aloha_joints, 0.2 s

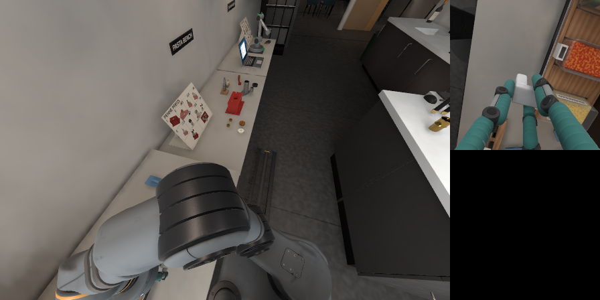R joints -73 -51 13 121 -14 54 50, -60 389 172, -1 0 -100, -86 51 1, 32. Torso joints 792. Base. Camera 12 190 779, 59 18 -79, 29 -96 0
[-1.272, -0.897, 0.219, 2.111, -0.238, 0.943, 0.872, 0.25, 0.792, 0.000, 0.000, 0.000]

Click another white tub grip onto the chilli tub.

[-1.350, -0.891, 0.290, 2.026, -0.235, 0.955, 0.935, 0.17, 0.792, 0.000, 0.000, 0.000]
